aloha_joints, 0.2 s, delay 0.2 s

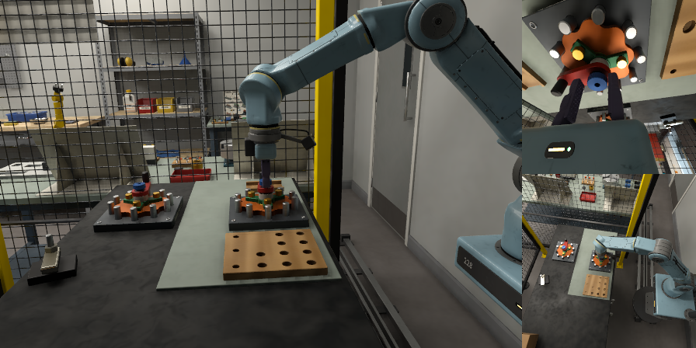R joints 1 38 -13 80 -11 74 -34, 635 -87 84, 0 0 -100, 2 100 0, 38. Torso joints 588. Base. Camera 683 694 318, -5 -96 -27, -100 6 -3
[0.015, 0.665, -0.226, 1.404, -0.200, 1.286, -0.602, 0.53, 0.588, 0.000, 0.000, 0.000]

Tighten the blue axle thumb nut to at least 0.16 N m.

[0.112, 0.635, -0.074, 1.446, -0.296, 1.254, -1.092, 0.53, 0.588, 0.000, 0.000, 0.000]
